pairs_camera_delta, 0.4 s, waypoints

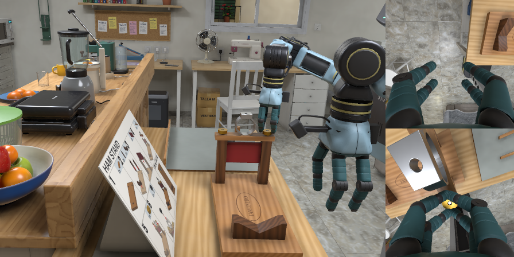R 233 1 1140, -4 95 32, 33 -28 90, 0, tips 20 -5 129, 19 0 128, -19 7 131, -19 -2 129. L 240 108 616, -4 95 32, -2 -32 95, 46, tips 19 31 131, 19 -31 131, -19 -31 131, -19 31 131. Base. Camera 573, 3 -95 -32

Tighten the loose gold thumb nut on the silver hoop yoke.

R: position x=+0 y=-8 z=-3 rotation rx=+0.3 ry=-2.1 rz=-1.5 grip=+7 thumb thumb_x=-1 thumb_y=-8 thumb_z=+2 index index_x=+0 index_y=+13 index_z=+3 middle middle_x=+0 middle_y=+6 middle_z=+0 ring ring_x=+0 ring_y=-11 ring_z=+2 | L: position x=-1 y=+0 z=+0 rotation rx=+0.0 ry=+0.0 rz=-0.1 grip=-1 thumb thumb_x=+0 thumb_y=+0 thumb_z=+0 index index_x=+0 index_y=+0 index_z=+0 middle middle_x=+0 middle_y=+0 middle_z=+0 | base forward=+0 left=+0 turn_left=+0.0
